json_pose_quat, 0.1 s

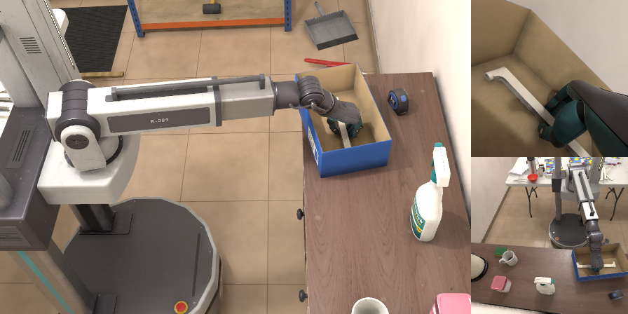R 738 154 19, 0 -1 -100, 96 28 0, 24, tips 15 28 122, 21 69 123, 4 64 123, -12 66 119, -28 65 108. Camera 582 -917 1278, -10 61 -79, 99 5 -9
{"arm": {"position": [0.738, 0.154, 0.019], "rotation": [0.003, 0.600, 0.800, -0.004], "gripper": 0.024, "thumb": [0.015, 0.028, 0.122], "index": [0.021, 0.069, 0.123], "middle": [0.004, 0.064, 0.123], "ring": [-0.012, 0.066, 0.119], "little": [-0.028, 0.065, 0.108]}}

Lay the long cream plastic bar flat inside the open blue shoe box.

{"arm": {"gripper": 0.016, "thumb": [0.015, 0.032, 0.122], "index": [0.021, 0.066, 0.123], "middle": [0.004, 0.058, 0.123], "ring": [-0.012, 0.061, 0.119], "little": [-0.028, 0.061, 0.108]}}
